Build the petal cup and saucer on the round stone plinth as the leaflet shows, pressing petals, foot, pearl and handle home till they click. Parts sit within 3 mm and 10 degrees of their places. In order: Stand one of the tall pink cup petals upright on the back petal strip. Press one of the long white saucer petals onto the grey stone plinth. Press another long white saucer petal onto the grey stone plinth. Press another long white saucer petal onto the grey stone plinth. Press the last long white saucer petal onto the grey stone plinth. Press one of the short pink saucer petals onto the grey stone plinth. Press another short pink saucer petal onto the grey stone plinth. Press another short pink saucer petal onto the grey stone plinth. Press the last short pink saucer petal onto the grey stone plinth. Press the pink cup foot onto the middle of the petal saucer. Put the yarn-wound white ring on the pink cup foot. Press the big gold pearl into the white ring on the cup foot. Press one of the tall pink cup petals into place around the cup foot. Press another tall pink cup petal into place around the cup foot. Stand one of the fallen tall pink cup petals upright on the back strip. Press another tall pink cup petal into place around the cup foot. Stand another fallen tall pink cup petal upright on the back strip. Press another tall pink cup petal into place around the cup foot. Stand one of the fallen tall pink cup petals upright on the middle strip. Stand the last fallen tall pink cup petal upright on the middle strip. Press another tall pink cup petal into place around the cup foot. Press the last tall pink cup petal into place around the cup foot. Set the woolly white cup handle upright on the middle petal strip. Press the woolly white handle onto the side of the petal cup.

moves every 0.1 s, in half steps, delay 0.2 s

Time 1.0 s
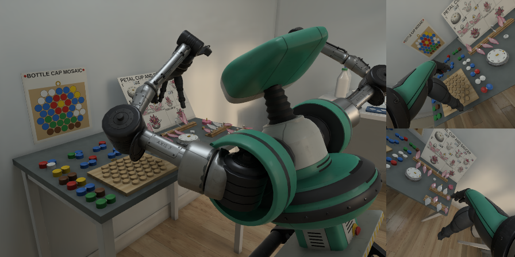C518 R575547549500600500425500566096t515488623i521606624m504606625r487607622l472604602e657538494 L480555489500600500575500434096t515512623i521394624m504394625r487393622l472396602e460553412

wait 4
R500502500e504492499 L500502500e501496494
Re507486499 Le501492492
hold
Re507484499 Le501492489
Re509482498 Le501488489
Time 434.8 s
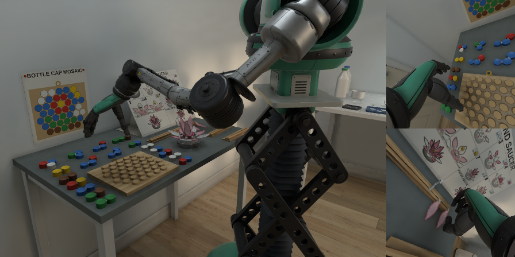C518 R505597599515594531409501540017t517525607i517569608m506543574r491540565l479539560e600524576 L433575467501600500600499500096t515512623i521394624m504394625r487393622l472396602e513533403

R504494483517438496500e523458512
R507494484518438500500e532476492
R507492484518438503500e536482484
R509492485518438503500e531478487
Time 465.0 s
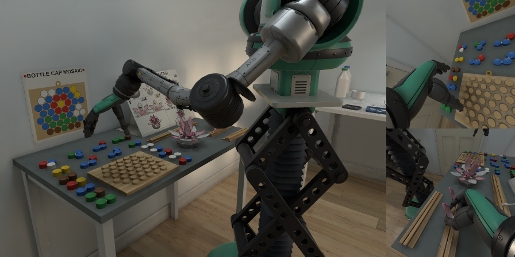C518 R534603586545581463440497420012t514527624i515566626m506543572r490541563l479539557e582521587 L433575467501600500600499500096t515512623i521394624m504394625r487393622l472396602e513533403

R500506500
R500506500
R500500500
hold
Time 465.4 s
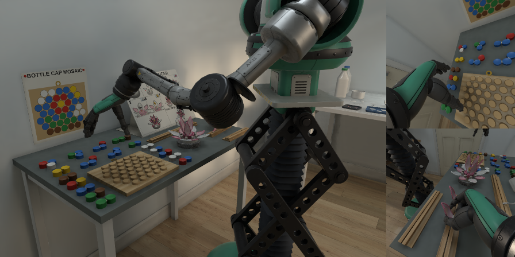C518 R534604586545581463440496420012t515528624i515566626m506543572r490541563l479539557e581522586 L433575467501600500600499500096t515512623i521394624m504394625r487393622l472396602e513533403

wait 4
Rt499502500
Rt500501500i500499500
R500498500t500499500i500501500
Rt500499500
Rt500498500i500502500
Rt500497500i500503500
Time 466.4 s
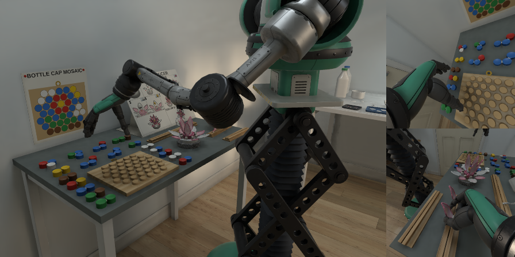C518 R534604586545581463440496420013t515527624i515566626m506543572r490541563l479539557e581522586 L433575467501600500600499500096t515512623i521394624m504394625r487393622l472396602e513533403

Rt500496500i500504500
Rt500497500i500504500m500500501r500500501l500500501
Rm500500502r500500502
Rl500500502
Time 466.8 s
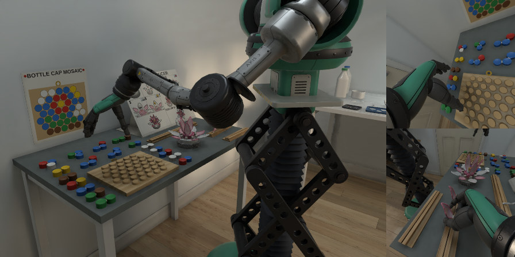C518 R534604586545581463440496420018t515523624i515570626m506543572r490541563l479539557e581522586 L433575467501600500600499500096t515512623i521394624m504394625r487393622l472396602e513533403

hold
Rm500500501r500499501
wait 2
R500494500 L503496495
R498486501 L507494486
R497476503 L511492475
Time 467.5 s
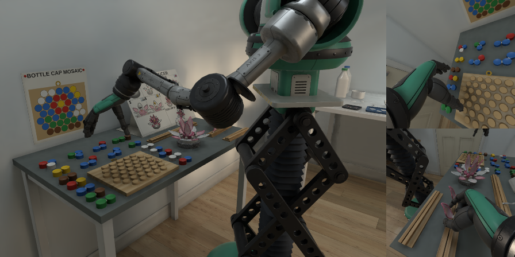C518 R534604586545581463440496420020t515522624i515572626m506543574r490540566l478539559e581522586 L433575467501600500600499500096t515512623i521394624m504394625r487393622l472396602e513533402

R496470501 L515488467500500503500
R496460498 L520484458
R499452493 L525480448500498503500
R511444478 L532474438500498503500
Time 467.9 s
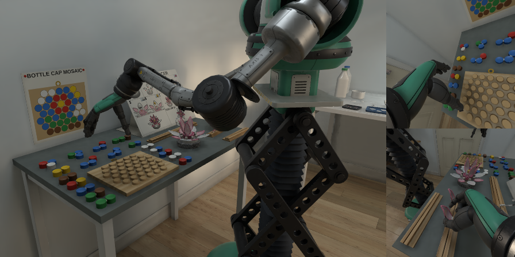C518 R533598586545581463440496420020t515522624i515572626m506543574r490540566l478539559e583519588 L436573461499600500600501500096t515512623i521394624m504394625r487393622l472396602e516534396

R519442461497502500500 L537472428500500503500
R528442443e566486477 L541466414501500504500
R531440433e576512453 L546462405501498504500
R535440430e575520443 L548460401499498506500e556468407
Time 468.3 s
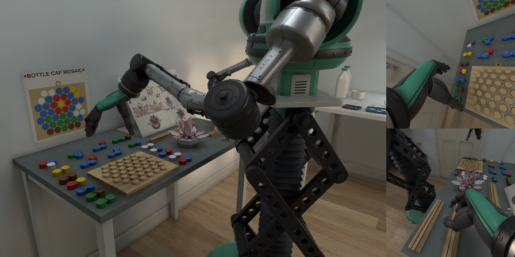C518 R537586579544581463440496420020t515522624i515572626m506543574r490540566l478539559e594514586 L443567447496600500600504501096t515512623i521394624m504394625r487393622l472396602e523533382

R536444431e568520438 L546462402499498506500e559458408
R532450438e555514444 L546462402499498506500
R526458447497500500500e543506454 L546464402501498504500
R519466461 L546462402499498506500
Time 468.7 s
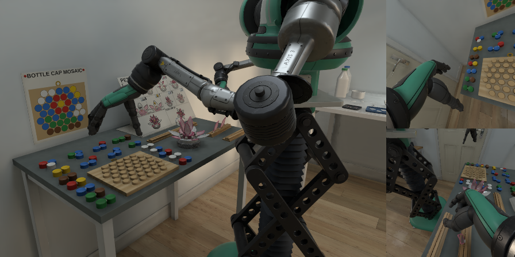C518 R544575566544582463440497420020t515522624i515572626m506543574r490540566l478539559e608517574 L453559427491600500600509502096t515512623i521394624m504394625r487393622l472396602e536525363

R516474472 L545460403499498506500
R509484482 L542466413500498503500
R505492491 L535470427500498503500
R500496497 L525478446
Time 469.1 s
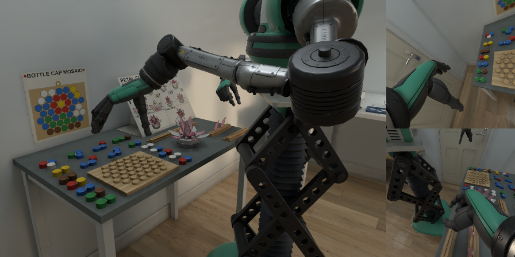C518 R548570560544581463440496420020t515522624i515572626m506543574r490540566l478539559e614516569 L461552410487599500599513503096t515512623i521394624m504394625r487393622l472396602e552504347

R500498500 L517482460
L511488475500500500500
L506494485
L504498492
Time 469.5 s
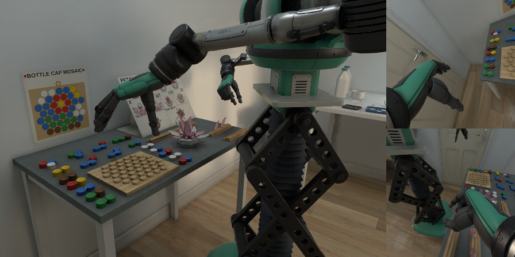C518 R548569559545581462440496420020t515522624i515572626m506543574r490540566l478539559e614516569 L466548399486599499599514504096t515512623i521394624m504394625r487393622l472396602e558483343

hold
hold
hold
B499499500
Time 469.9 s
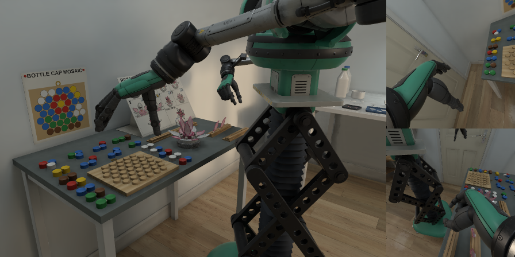C518 R548569559545581462440496420020t515522624i515572626m506543574r490540566l478539559e614516569 L467547398486599499599514504096t515512623i521394624m504394625r487393622l472396602e559481343

B495498500
B489495500
B482492500
B476489500
B470487500
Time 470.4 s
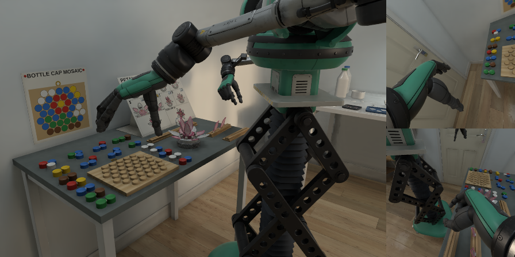C518 R550569560545581462440496420020t515522624i515572626m506543574r490540566l478539559e618516571 L469548399487599500599513504096t515512623i521394624m504394625r487393622l472396602e563481345

B465485499
B460483499
B455480499
B451478500
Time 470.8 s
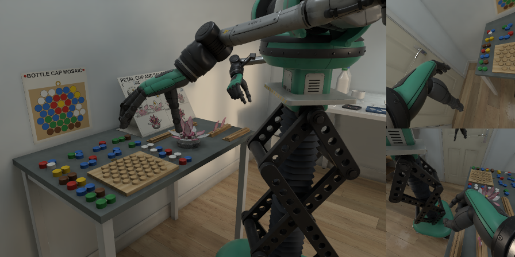C518 R563569566545581462440496420020t515522624i515572626m506543574r490540566l478539559e632516577 L482547405486599499599514504096t515512623i521394624m504394625r487393622l472396602e576481351

B448477500
B445476500
B443475499
L500500500 B442474499
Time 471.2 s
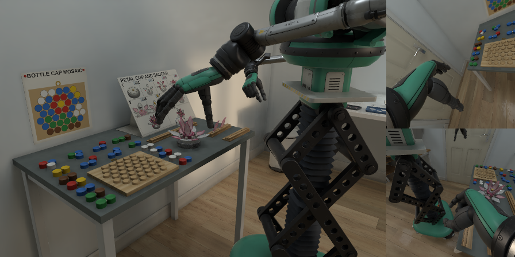C518 R584569575545581462440496420020t515522624i515572626m506543574r490540566l478539559e653516586 L502547414486599499599514503096t515512623i521394624m504394625r487393622l472396602e597481360

B441474499
B441474500
B442474500
B443475500
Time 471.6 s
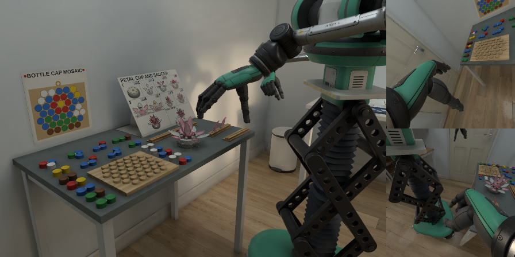C518 R611569587545581462440496420020t515522624i515572626m506543574r490540566l478539559e677516597 L529547426486599499599514503096t515512623i521394624m504394625r487393622l472396602e621481370

B445476499
B448477499
B452478499
B455480500
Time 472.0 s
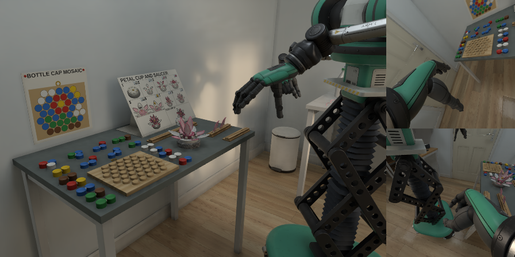C518 R631569596544581462440496420020t515522624i515572626m506543574r490540566l478539559e700516606 L549547435486599499599514503096t515512623i521394624m504394625r487393622l472396602e643481380

B460482500
B465485500
B470487499
B476490499
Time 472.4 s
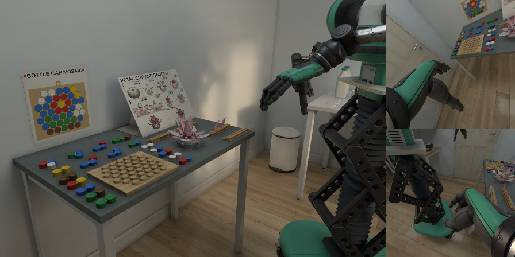C518 R649569604544581462439496421020t515522624i515572626m506543574r490540566l478539559e716516614 L567547443486599499599514503096t515512623i521394624m504394625r487393622l472396602e660481388

B482492500
B489495500
B494497500
B499497503
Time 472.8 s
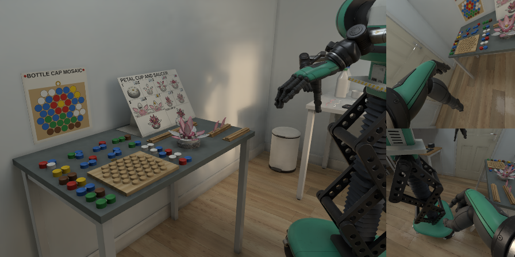C518 R658569607544581462439496421020t515522624i515572626m506543574r490540566l478539559e725516617 L576547447486599499599514503096t515512623i521394624m504394625r487393622l472396602e667481391

B500493508
B500486515
B499480521
B498474528
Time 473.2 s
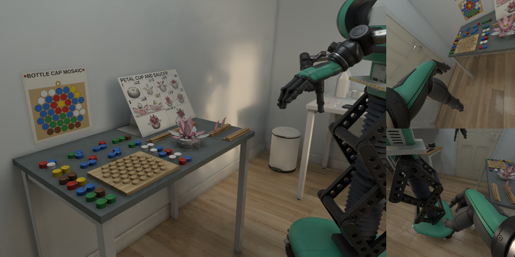C518 R657569609545581463441496419020t515522624i515572626m506543574r490540566l478539559e723516621 L577548447487599500599513505096t515512623i521394624m504394625r487393622l472396602e671481394

B498468534
B499463540
B499459544
B499455549
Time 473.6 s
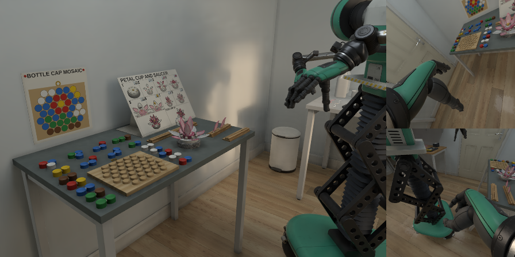C518 R651569618548581467448496415020t515522624i515572626m506543574r490540566l478539559e714516637 L585547451486599498598514513096t515512623i521394624m504394625r487393622l472396602e683481406

B498450553
B499447556
B498445558
B499444560
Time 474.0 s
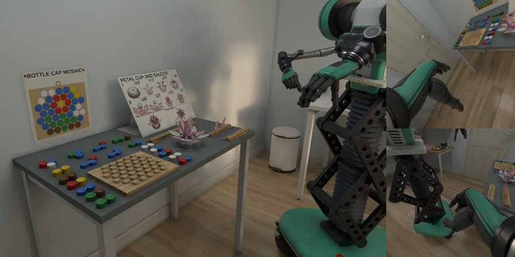C518 R637569632552581474460496408020t515522624i515572626m506543574r490540566l478539559e697516661 L595547457487599496595514526096t515512623i521394624m504394625r487393622l472396602e700481427

B499443561
B499443562
B498443561
B499444559
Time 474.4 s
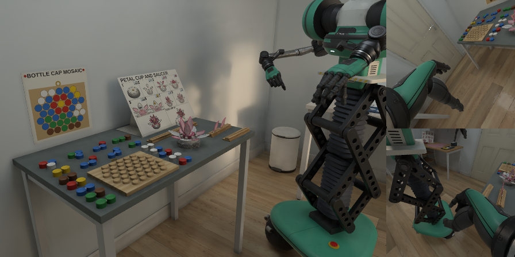C518 R616569648556581484478496402020t515522624i515572626m506543574r490540566l478539559e672516684 L608547468488599494589514544096t515512623i521394624m504394625r487393622l472396602e715481455

B499446557
B499449555
B498453551
B499457547
